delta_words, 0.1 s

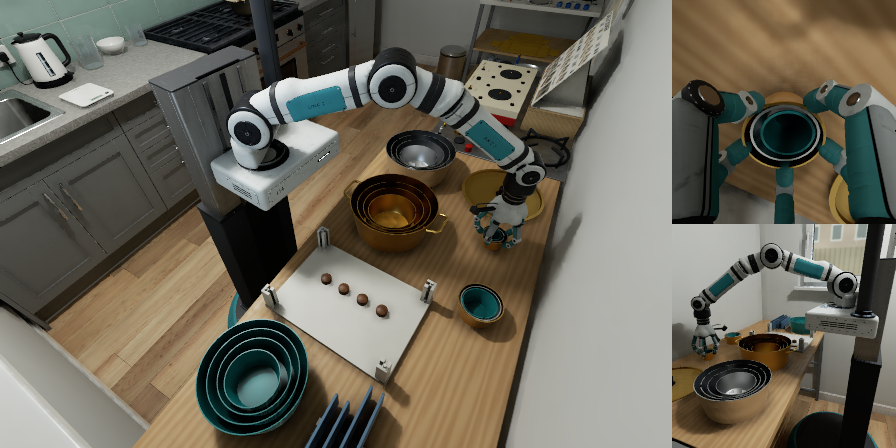R 455 789 665, 0 100 0, 73 0 68, 63, tips 0 -40 146, 38 -13 146, 24 32 146, -23 32 147, -38 -12 146. Base. Camera 835, -2 74 67, 100 3 0

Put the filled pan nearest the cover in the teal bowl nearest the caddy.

R up 4 close 15t500531485i456514473m472462472r528462471l545514472 B500500500
